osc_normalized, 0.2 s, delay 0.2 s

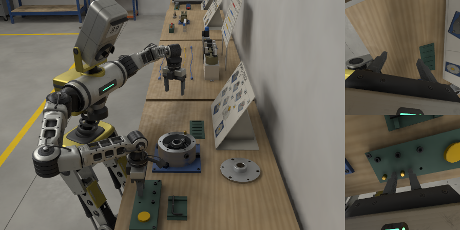R 407 -236 42, 0 0 -100, 44 -90 0, 30. L 234 358 154, 0 0 -100, 100 -7 0, 80. Base. Camera 1008 -1063 912, -43 76 -48, 88 48 -2

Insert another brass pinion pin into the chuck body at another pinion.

[0.000, 0.000, 0.000, 0.000, 0.000, 0.000, 0.99, 0.000, 0.000, 0.000, 0.000, 0.000, 0.000, -0.46, 0.000, 0.000, 0.000]
